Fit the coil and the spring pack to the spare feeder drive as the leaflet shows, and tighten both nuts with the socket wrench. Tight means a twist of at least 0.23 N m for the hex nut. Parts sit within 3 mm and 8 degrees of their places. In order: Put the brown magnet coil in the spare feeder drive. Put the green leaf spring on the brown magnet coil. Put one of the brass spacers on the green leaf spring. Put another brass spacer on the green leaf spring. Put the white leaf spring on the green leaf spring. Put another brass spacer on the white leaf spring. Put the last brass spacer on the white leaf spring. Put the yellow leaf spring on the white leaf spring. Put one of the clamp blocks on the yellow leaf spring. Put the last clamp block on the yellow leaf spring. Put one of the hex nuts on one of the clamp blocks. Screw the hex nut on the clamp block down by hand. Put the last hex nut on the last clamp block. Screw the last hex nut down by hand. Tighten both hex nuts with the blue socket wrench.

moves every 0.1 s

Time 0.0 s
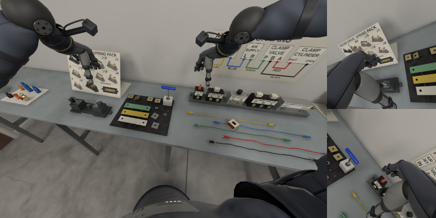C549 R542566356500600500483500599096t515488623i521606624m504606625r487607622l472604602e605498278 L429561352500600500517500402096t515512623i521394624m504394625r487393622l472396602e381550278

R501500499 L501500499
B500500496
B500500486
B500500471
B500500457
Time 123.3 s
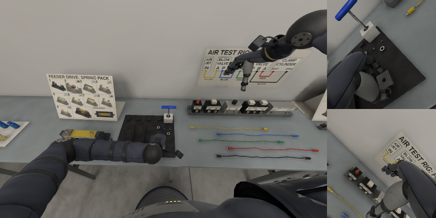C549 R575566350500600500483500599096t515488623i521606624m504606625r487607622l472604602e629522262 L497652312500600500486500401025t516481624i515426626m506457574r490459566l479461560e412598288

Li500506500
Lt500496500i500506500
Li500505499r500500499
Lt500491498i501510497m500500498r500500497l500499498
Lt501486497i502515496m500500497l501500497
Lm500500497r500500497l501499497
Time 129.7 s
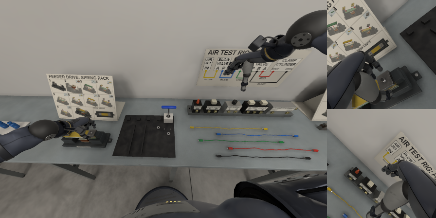C549 R575567350500600500483500599096t515488623i521606624m504606625r487607622l472604602e629522262 L401632326501600500497500400032t515486625i515421626m507457573r490460562l478460556e361561234

Lr500500504
hold
Ll501500502
L500499500
L500494500
L500488500
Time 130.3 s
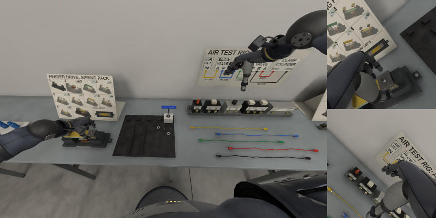C549 R575567350500600500483500599096t515488623i521606624m504606625r487607622l472604602e629522262 L401632326501600500497500400031t515486625i515421626m507457574r490460566l479460559e361561234

L500484499
L500484499
L500490500
hold
hold
hold
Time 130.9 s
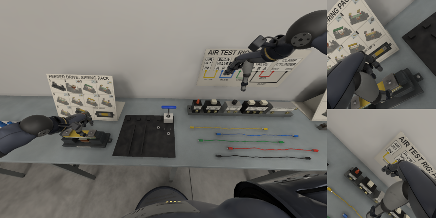C549 R575567350500600500483500599096t515488623i521606624m504606625r487607622l472604602e629522262 L401625326501600500497500400031t515486625i515421626m507457574r490460566l479460559e361559233

Lt500503500i500496500
Lt500511501i500487501
Lt500520500i500479499
Lt500523499i500479498
Li500486497
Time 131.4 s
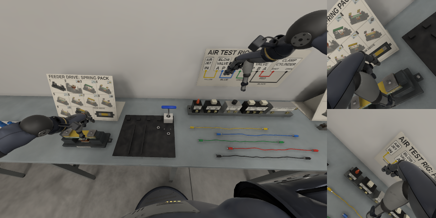C549 R575567350500600500483500599096t515488623i521606624m504606625r487607622l472604602e629522262 L401625326501600500497500400065t515507624i515398625m507457574r490460566l479460559e361559233

Lt500508498
hold
hold
hold
L508501502500499500500t500489501i500506500
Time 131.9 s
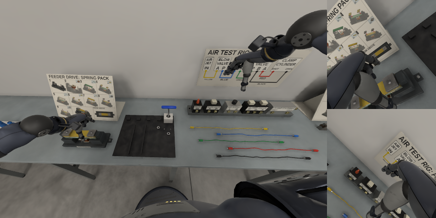C549 R575567350500600500483500599096t515488623i521606624m504606625r487607622l472604602e629522262 L401625326501600500497500400069t515512623i515399625m507457574r490460566l479460559e361559233

L517503504t500484500i500511500
L529506506500498500500t500484497i500511500e503505522
L539509508500497500500t500488492i500511491
L546510510500497500500t501487484i501512483
L550511511500496500500i501511483
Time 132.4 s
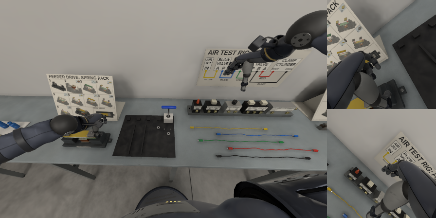C549 R575567350500600500483500599096t515488623i521606624m504606625r487607622l472604602e629522262 L420630330501600500502500400033t516487613i516420613m507457574r490460566l479460559e364564246

L551512511500496500500t500489490i501509490
L551512511500496500500t500489496i501510497e523518547
L550511511500496500500t501490499i501505500
L551511511500497501500t501498500i501505500
L551511511500497501500t500501500i500503500
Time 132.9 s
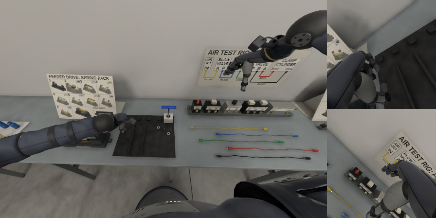C549 R575567350500600500483500599096t515488623i521606624m504606625r487607622l472604602e629522262 L445636335501600500508500400017t517475607i517429608m507457574r490460566l479460559e377575270

L551511511500496500500e538519539
L550511511500496500500t500498500i500502500e541516537
L550512511500497500500t500499500i500502500e544516533
L550512511500497500500t501496499i501504499m500500498r500500498l500500499e546515529
L550511510500496500500t500499500i500501500m500499500r500501500l500501500e548514525
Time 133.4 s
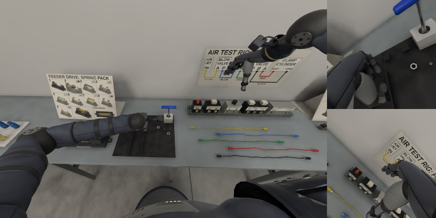C549 R575566350500600500483500599096t515488623i521606624m504606625r487607622l472604602e629522262 L472642341501600500515499401015t517475607i517434607m507457574r490460566l479460559e400584289

L548510510501496500500t500499500i500499500r500500501e548513521
L543510509501497500500r500500501l500500501e544511516
L528513506500498500500
L513513503
L504508501
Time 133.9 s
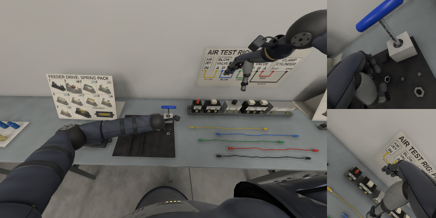C549 R575567350500600500483500599096t515488623i521606624m504606625r487607622l472604602e628522262 L491648345500600500520499402014t517474606i517433607m507456574r490460566l478461560e418590296

hold
hold
hold
L500506501
L499512502500499501500
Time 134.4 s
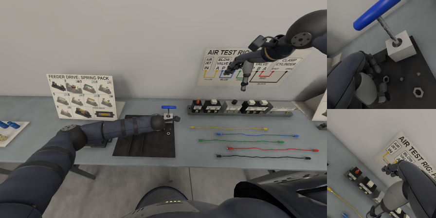C549 R575567350500600500483500599096t515488623i521606624m504606625r487607622l472604602e628522262 L491650346500600500520500402014t517474606i517433607m507456574r490460566l478461560e419590296

L499515502
L500515501
L500513500
L500510500
hold
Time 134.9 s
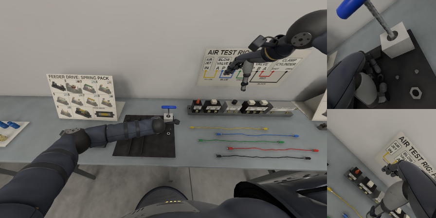C549 R575566350500600500483500599096t515488623i521606624m504606625r487607622l472604602e629522262 L491657346500600500521500402014t517474606i517433607m507456574r490460566l478461560e421594294

hold
Lt501496500i500504501
Lt501495500
Li501505501
Lt500497500i501505500
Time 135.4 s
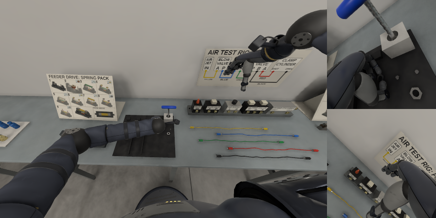C549 R575566350500600500483500599096t515488623i521606624m504606625r487607622l472604602e629522262 L491657346500600500521500402008t518470607i518437608m507456574r490460566l478461560e421594294

Li501505500
Lt500498500i500505500
Lt500501499i500501499
L500501499t500497498i500503498m500500498r500500498l500500498
Lt501494496i501506496m500500497r500500497l501500497
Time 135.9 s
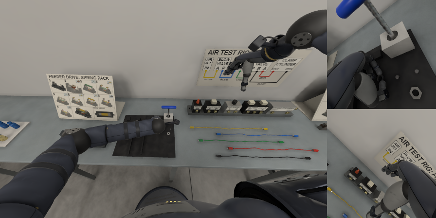C549 R575567350500600500483500599096t515488623i521606624m504606625r487607622l472604602e629522262 L491657346500600500521500402006t517469606i518440607m507456573r490460565l478461559e421594294

Lm500500497
Lt501493497i502508497m500500497r500500497l501499497
Lm500500497r500500497
Lm500500497l500500498
Lm500500497r500500497l500500498
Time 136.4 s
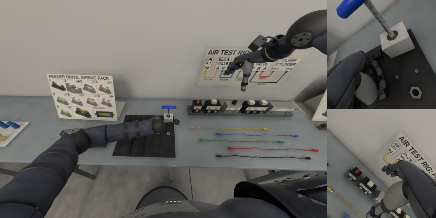C549 R575566350500600500483500599096t515488623i521606624m504606625r487607622l472604602e629522262 L491657346500600500521500402005t518468606i519440608m507456568r490460561l479460555e421594294

hold
Lm500500497r500499497l500499498
hold
L500499500m500500497r500499498l500499498
L500493500
L499485501e496491504
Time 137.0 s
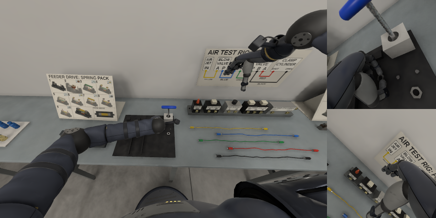C549 R575567350500600500483500599096t515488623i521606624m504606625r487607622l472604602e629522262 L491655346500600500521500402004t518468606i519440608m507456564r490459557l478459552e421594294

L494478500m500499499r499499499l500499499e490487504
L488475498500499500500e485488501
L478480496500494500500e482492497
L469488494500489500500i500509496r500498499e479496493
L458491493500485500500e473497489
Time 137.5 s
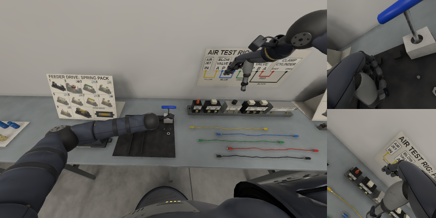C549 R575567350500600500483500599096t515488623i521606624m504606625r487607622l472604602e628522262 L482646345500600500529500404005t518468606i519440608m507455563r490458556l478458551e413589294

L451491492500484500500e468496486
L447491491500484500500e466494483
L447491491499484500500e467494481
L447491491499484500500e469493480
L448491491500484500500e470492479
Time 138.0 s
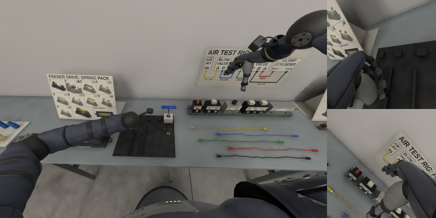C549 R575567350500600500483500599096t515488623i521606624m504606625r487607622l472604602e629522262 L452640340501600500558500419005t518468606i518440608m507455563r490457556l478458551e395586285

L448490491500484501500e471492478
L448490491499484501500e473491478
L447491491499484500500e474489477
L447491492500484500500
L447490491500484500500
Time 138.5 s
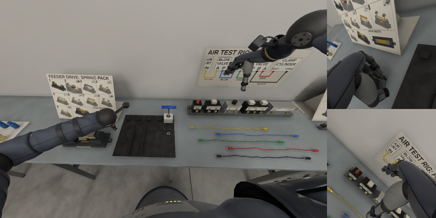C549 R575566350500600500483500599096t515488623i521606624m504606625r487607622l472604602e629522262 L423635335500600500580500440005t518468606i518440608m507455563r490457556l478458551e380580272

L448490491500484500500
L449491492500484501500
L450493492500485501500e484486479
L449494491500485500500
L447494491500484500500
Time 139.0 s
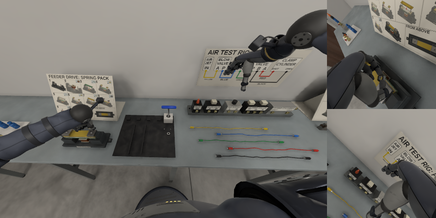C549 R575566350500600500483500599096t515488623i521606624m504606625r487607622l472604602e629522262 L395631330500600501594500465005t518468606i518440608m507455563r490457556l478458551e370574259

L447495491499484500500
L447495491499484500500
L450495492500484500500
L455496493500486501500
L470501495500491501500t499494497i502509495
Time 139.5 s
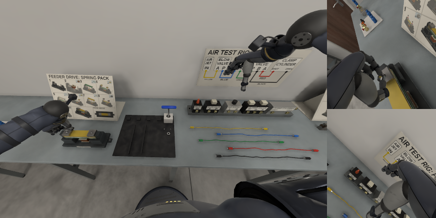C549 R575566350500600500483500599096t515488623i521606624m504606625r487607622l472604602e629522262 L369629326500600500600500492005t518468606i518440608m507455563r490457556l478458551e366571250

L485505497500494501500
L495504499500490500500e502500506
L499502500500482500500e505502514
L500500501500472500500
L501500501500465500500
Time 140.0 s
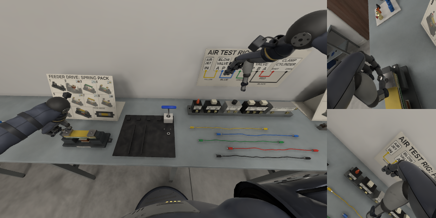C549 R575567350500600500483500599096t515488623i521606624m504606625r487607622l472604602e629522262 L367630326500600500596499526005t517468606i518440608m507455563r490457556l478458551e368572254

L501500500500468500500
L500501500499477500500
L500502500499488500500
L501503499
hold
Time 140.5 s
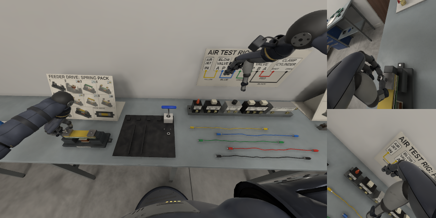C549 R575567350500600500483500599096t515488623i521606624m504606625r487607622l472604602e629522262 L367631326500600500585500553005t517468606i518440609m507455563r490457556l478458551e372576262

L500501500
hold
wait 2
L500501500
L500503500t500495498
L500504500
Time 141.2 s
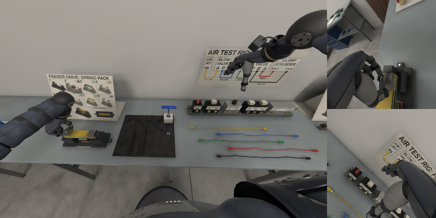C549 R575567350500600500483500599096t515488623i521606624m504606625r487607622l472604602e629522262 L367632326500600500585500552005t517468607i518440608m507455563r490457556l478458551e372576262

L500504500t500496498i501508495
L500503499
L500502499
hold
hold
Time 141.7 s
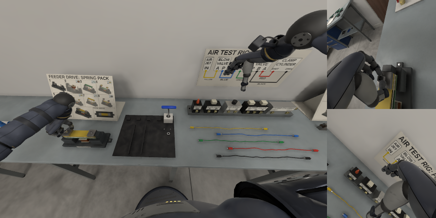C549 R575567350500600500483500599096t515488623i521606624m504606625r487607622l472604602e628522262 L367633326500600500585500552005t518468607i518440608m507455563r490457556l478458551e372576262

L500502499500511500500
L499502500500523500500
L499501500500537500500e485486474
L499501500500548500500
L499501500500553500500
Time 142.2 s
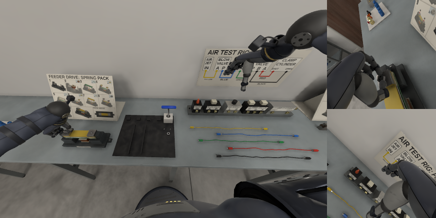C549 R575567350500600500483500599096t515488623i521606624m504606625r487607622l472604602e628522262 L367633326500600500600500495005t518468607i518440608m507455563r490457556l478458551e366572252

L499501500500554500500
L500501501500554500500
L500501501501553500500
L500501501501550500500
L501501500500547500500
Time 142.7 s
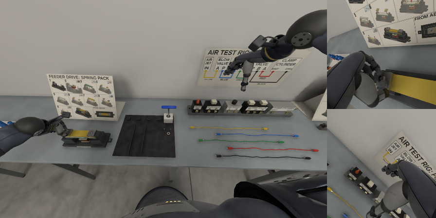C549 R575566350500600500483500599096t515488623i521606624m504606625r487607622l472604602e629522262 L367633327500600500554500416005t518468607i518440608m507455563r490457556l478458551e361563232

L501501500500542500500
L501501500501536500500
L501501500501532500500
L501501500500531500500
L500501500500530500500
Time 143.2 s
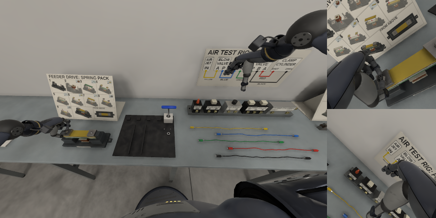C549 R575566350500600500483500599096t515488623i521606624m504606625r487607622l472604602e629522262 L367633327500600500498500400005t518468607i518440608m507455563r490457556l478458551e361561227

L500501500500530500500
L500501500500530500500
L500501500500534500500e501505518
L501501500500540500500
L501501500500545500500
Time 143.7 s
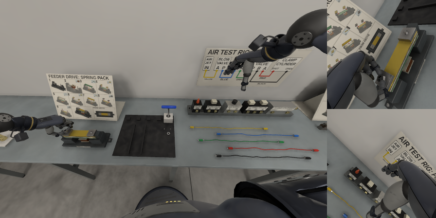C549 R575566350500600500483500599096t515488623i521606624m504606625r487607622l472604602e629522262 L367633327500600500434500425005t518468607i518440608m507455563r490457556l478458551e361563234

L501502500500549500500
L501502500500552500500
L501502499500554500500
L501502499500554501500
L501502499499554501500e526501555
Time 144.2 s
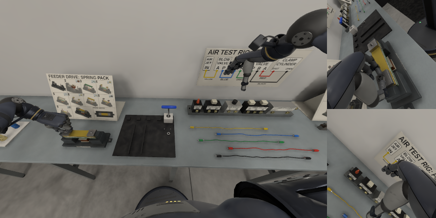C549 R575566350500600500483500599096t515488623i521606624m504606625r487607622l472604602e629522261 L368633327501600502401501512005t518468606i518441607m507455563r490457556l478458551e369570259

L500502499499553501500
L500501499499553502500
L500501498499551502500t500497498i501505498
L500501499499541501500t500499500i500501500
L500501499499528501500t500501500i500499500
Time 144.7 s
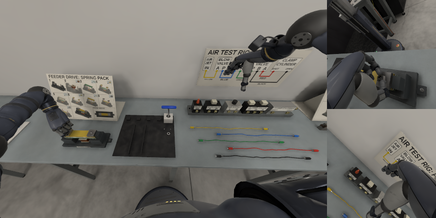C549 R575567350500600500483500599096t515488623i521606624m504606625r487607622l472604602e629522261 L368633326502600501444500583005t519468607i518440607m507455563r490457556l478458551e380569277

L499501499500514502500t499503500i500497500
L499501499500505502500t499504501i500496500
Lt499504500i500496500
Li499497500
Lt499501499i499497500m500501504r500502504l500502503
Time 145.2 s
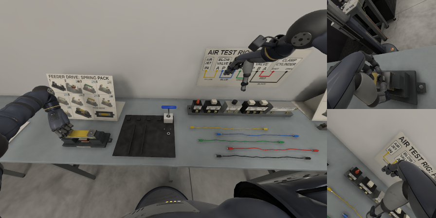C549 R575566350500600500483500599096t515488623i521606624m504606625r487607622l472604602e629522262 L368634326500600500450500587013t518473607i518436607m507455563r490457556l478458551e381569278

L500499501m500501506r500501503l500501503
L500498502500496500500r500502507l501503504
L500498502500486500500m500500506r500500504l501501505e500497501
L500500501500474500500m500500505r500500504l500500503
L499500500500461500500m500500505r500500502l500500503
